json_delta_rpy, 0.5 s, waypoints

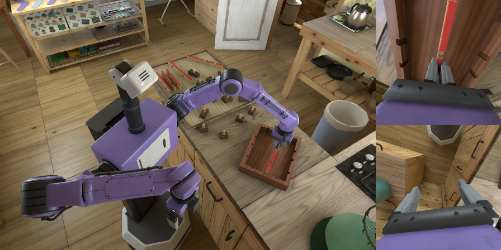R 392 -160 337, 0 0 -100, 0 100 0, 94. L 538 471 74, 1 0 -100, -99 -10 -1, 11. Base. Camera 564 -383 1067, -37 54 -75, 82 57 0

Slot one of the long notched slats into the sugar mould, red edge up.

{"right": {"position": {"x": -0.1, "y": -0.2, "z": 0.0}}, "left": {"position": {"x": -0.4, "y": 0.0, "z": -2.0}, "rotation": {"roll": -0.1, "pitch": 0.0, "yaw": 0.0}, "grip": 0.00}, "base": {"forward": 0.1, "left": 0.0, "turn_left": 0.0}}
